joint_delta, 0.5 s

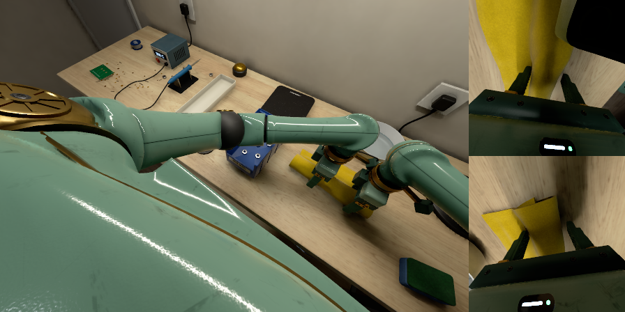R joints 64 31 -81 96 99 -105 6, 436 -136 23, -4 0 -100, -100 -1 4, 76. L joints 53 1 -64 75 92 -125 15, 433 -20 21, -9 0 -100, -100 0 9, 60. Torso joints 403. Base. Head 38 60. Camera 97 41 543, 39 31 -87, 61 -79 0

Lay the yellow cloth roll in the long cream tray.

R499500501496508501499492 L501500500500501499500492 B500500500
